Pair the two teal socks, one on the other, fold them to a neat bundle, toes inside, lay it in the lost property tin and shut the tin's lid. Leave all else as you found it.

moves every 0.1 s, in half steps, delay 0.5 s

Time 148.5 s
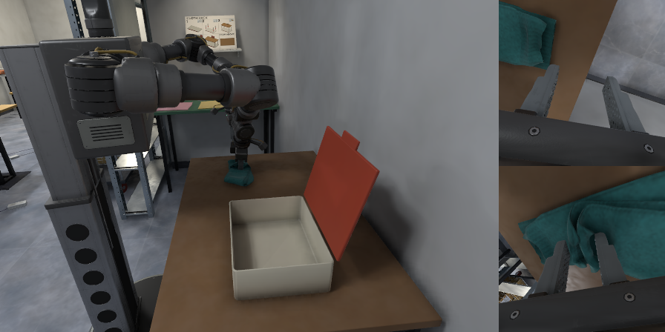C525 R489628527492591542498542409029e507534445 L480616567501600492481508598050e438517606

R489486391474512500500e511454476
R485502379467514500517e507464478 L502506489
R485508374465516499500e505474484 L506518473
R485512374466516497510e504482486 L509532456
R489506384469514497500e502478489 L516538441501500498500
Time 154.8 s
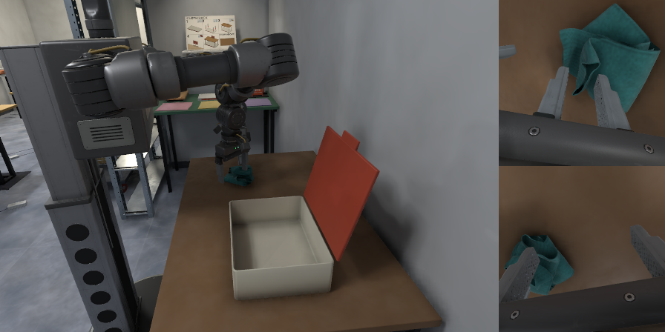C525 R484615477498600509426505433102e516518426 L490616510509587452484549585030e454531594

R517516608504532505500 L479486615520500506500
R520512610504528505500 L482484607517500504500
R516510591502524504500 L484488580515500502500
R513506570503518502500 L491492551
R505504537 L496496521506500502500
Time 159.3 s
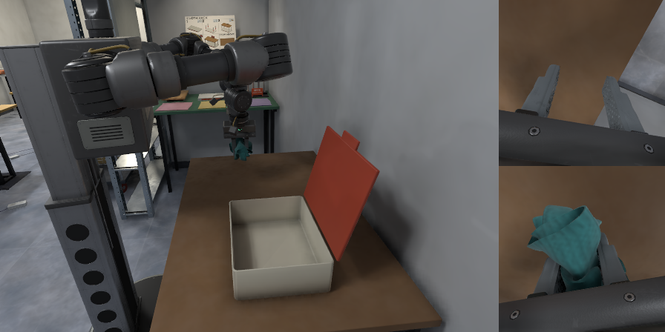C525 R491604494500599516400500495030e514515431 L482604556505597475482526595049e433515608

R523500382493498500500
R523500382
R523502382493500500500
R523502382e479496384
R522502384496498500500
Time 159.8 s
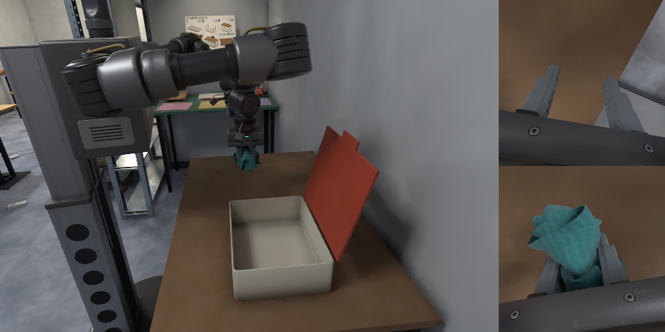C525 R497602461500599511400500494030e520511399 L482603556505597475482526595049e433515608

R522502384494498498500
R523504382493500500500
R524504385493500500500
R524504385e444504398
R520504390496498500500e442502409
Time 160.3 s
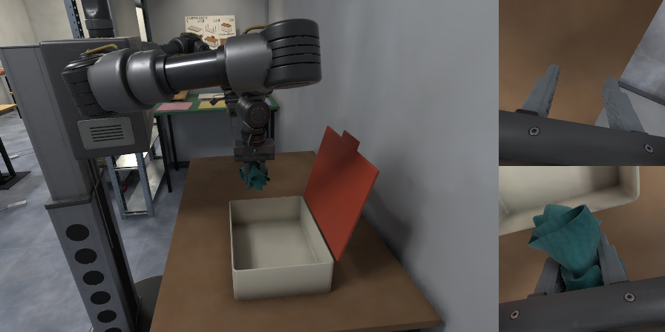C525 R503602435500600507400500493030e518510376 L482604555505597475482526595049e433515608

R515502413
R512502441496500500500
R507500471
R504500490
hold
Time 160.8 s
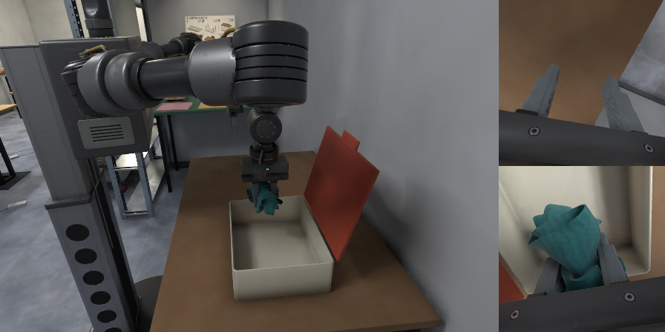C525 R509603405500600502400500492030e506511348 L482604555505597475482526595049e433515608

hold
hold
R500520500
R499542502
R500564500
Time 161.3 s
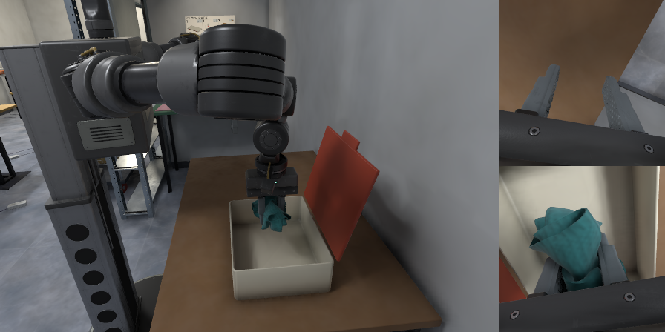C525 R511603392500600500400500492030e499512337 L482603555505597475482526595049e433515608

R502576501501498498500
R500582500
R500578500e509544513
R500562500e508530510
R500546500 L501500498
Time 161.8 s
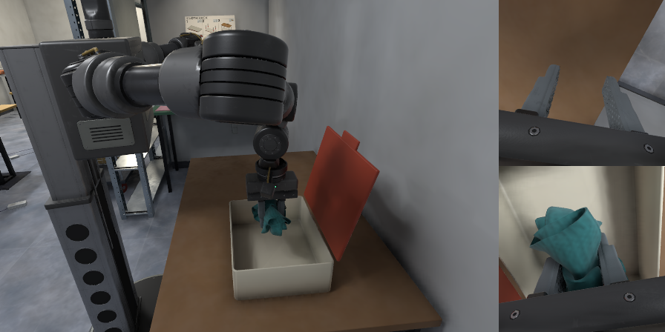C525 R511609392500600500400500492030e500517338 L482604555505597475482526595049e433515608

R500534500 L507496493498504499500
R500528500500500500518 L515490484497508498500
L530480464493516496500
R500502500500500500536 L546470446491524492500
R500492500 L557464432488530490500
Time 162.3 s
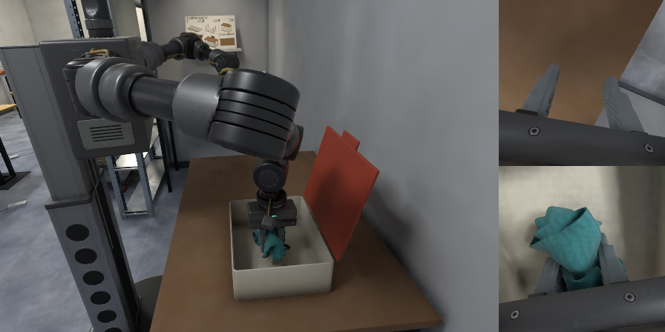C525 R511627392500600500400500491030e503527341 L482603555505597475482526595049e434514608

R500492500501500498540 L563460427486532489500
R500492500 L564458422485534486500
R500488500 L564458422486534484500
R498468499 L564458422485532483500e550486458
R498448499499500502480 L566458423485532483500e550484456
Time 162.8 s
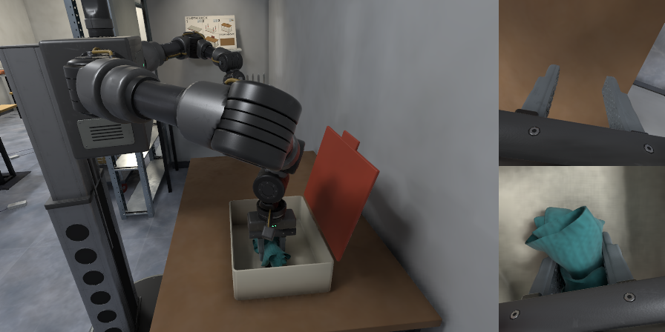C525 R511632392500600500400500491044e503529342 L488600549505595470493530595049e439513605

R500438500 L566458423486532481500e549486453
R500444500500500500460 L564460425486530481503
R500462500500500500460 L566458423486530481500
R500488500500500500464 L566458423486530481500
R500518500 L567458421485530479500
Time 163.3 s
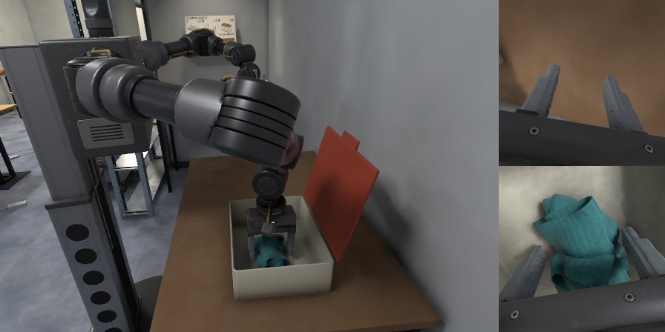C525 R511628392501600500400501491084e502527341 L504590530505590457524540588049e452511596

R500540500 L566460423486528477500
R498552499 L566460423486528477500e540490440
R500552500 L564458422486526477500e539488435
R500542500 L562460421486526474500
R500524500 L560462417486526474500
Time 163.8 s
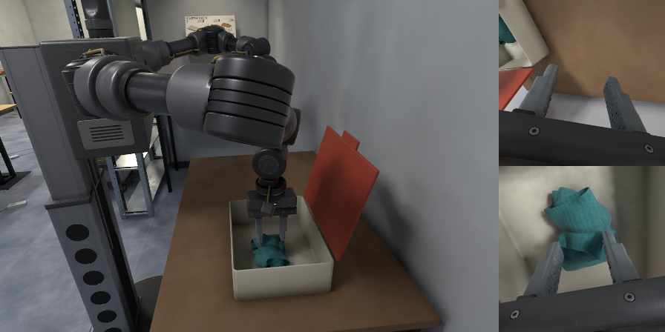C525 R511618392501600500400501491030e501521339 L523578508506582444556544570052e467508580

R500492500 L551468412486526474500
R500462500500500500507 L545474403487524473500
R500436500 L534482394487522473500
R500418500500500500530e493446493 L524488387487522473500
R499408502e491438492 L516494385487520473500
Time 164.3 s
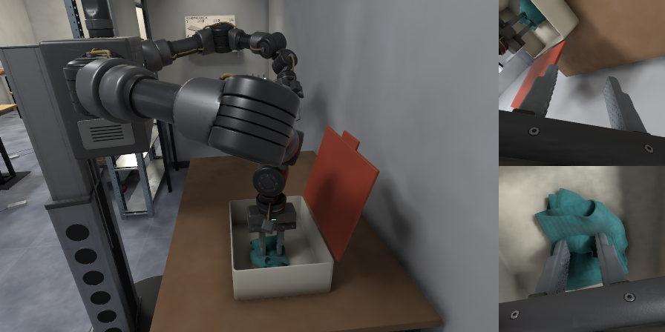C525 R511628392500600500400500491030e502527341 L538569490506575434577538550052e475506566

R499406502500500500519 L512498389487518475500
R500424500 L508500410490514479500
R500446500 L505500432492510486500
R498472499499500502500 L504500464495504492500
hold
